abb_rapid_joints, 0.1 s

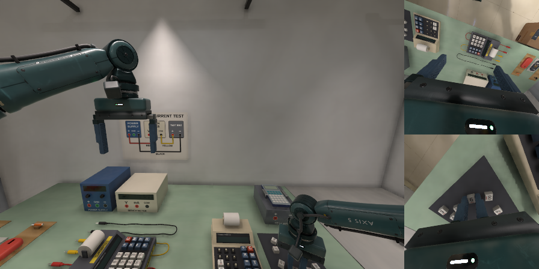R joints 103 55 -121 97 -85 68 -109, 469 -311 20, 0 0 -100, 53 85 0, 17. L joints 127 24 -93 64 117 -115 45, 485 159 407, 0 0 -100, 0 100 0, 110. Torso joints 379. Base. Camera 122 -5 512, 98 -5 -20, -5 -100 0
T_ROB_R: MoveAbsJ [102.6,54.9,-121.3,97.0,-85.0,68.4,-108.8], vmax, fine, tool0;
T_ROB_R: g_MoveTo 17.3;
T_ROB_L: MoveAbsJ [127.1,23.8,-92.8,63.7,116.6,-115.3,45.1], vmax, fine, tool0;
T_ROB_L: g_MoveTo 110.0;
Set_torso [378.8];
Set_base [0.0,0.0,0.0];

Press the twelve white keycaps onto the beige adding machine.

T_ROB_R: MoveAbsJ [103.3,55.1,-120.9,97.4,-84.7,69.3,-108.9], vmax, fine, tool0;
T_ROB_R: g_MoveTo 8.8;
T_ROB_L: MoveAbsJ [127.1,23.9,-92.8,63.7,116.6,-115.3,45.2], vmax, fine, tool0;
Set_base [-0.1,0.0,0.0];
